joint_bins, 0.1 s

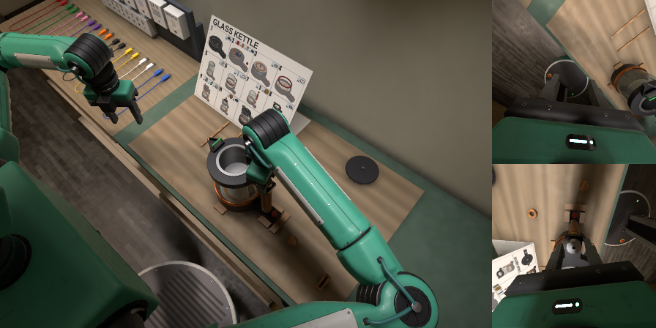R joints 82 36 -73 116 -91 103 -25, 499 -120 215, 0 0 -100, -97 -22 0, 42. L joints 96 66 -77 136 -75 100 -73, 386 270 272, 0 -1 -100, 59 -81 1, 59. Torso joints 622. Base. Camera 217 -350 916, 35 37 -86, 65 -75 -6

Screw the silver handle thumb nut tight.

128 128 128 128 128 128 119 97 128 128 128 128 128 128 128 137 128 128 128 128
